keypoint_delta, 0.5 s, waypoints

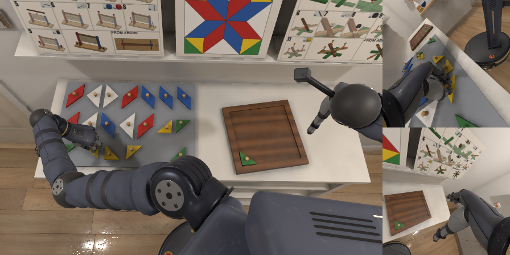R 338 592 312, 0 100 0, 65 0 76, 96, tips 15 -12 123, 21 106 124, 4 106 125, -13 107 122, -28 104 102. L -356 1016 371, 0 100 0, -100 0 10, 6, tips 15 -35 125, 24 -54 125, 7 -59 125, -10 -40 65, -21 -39 59. Base. Camera 1057, 2 91 41, 100 -3 0

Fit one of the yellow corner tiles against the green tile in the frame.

R500500500 L506473499506501500493501501t500495499i500501500m500504499r500500498l500499498
